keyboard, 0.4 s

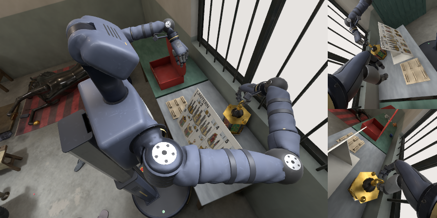R 318 676 520, -1 100 0, -32 0 95, 19, tips 15 28 124, 24 60 125, 6 64 125, -10 40 66, -22 39 59. L 15 605 789, 4 100 -6, -52 7 85, 7, tips 16 -31 125, 15 -62 126, 6 -44 75, -10 -40 66, -22 -39 60. Base. Camera 1733, -11 79 60, 99 14 0

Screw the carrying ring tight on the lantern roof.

R> x14 thumb 0 6 0 index 0 -6 0 middle 0 -6 0
